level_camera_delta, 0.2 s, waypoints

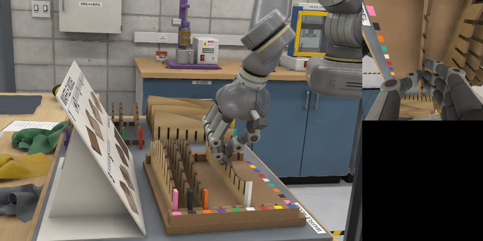R 116 312 913, -19 93 32, -96 -11 -25, 0, tips 0 -12 175, 30 10 178, 0 11 177, -30 11 177. Base. Camera 428, 1 27 96, 100 -5 0

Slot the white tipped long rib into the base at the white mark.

R499505498500499500500t500525487i500484493m500485493r500486494 B500500500
